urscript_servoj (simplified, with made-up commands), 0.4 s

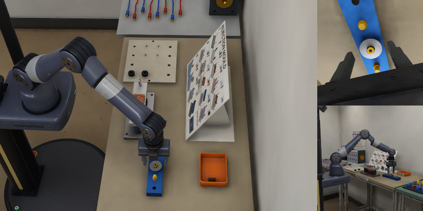R joints 29 56 62 0 63 60, 557 -277 59, 0 0 -100, 100 2 0, 67. Torso joints 539. Base. Camera 698 -1220 1523, -8 64 -77, 100 8 -4
servoj([0.5084, 0.9716, 1.0752, -0.0020, 1.0977, 1.0407])
rq_move(100)
set_torso([0.539])
set_base([0.000, 0.000, 0.0000])

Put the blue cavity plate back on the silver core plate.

servoj([0.5096, 1.0320, 1.0779, -0.0020, 1.0350, 1.0396])
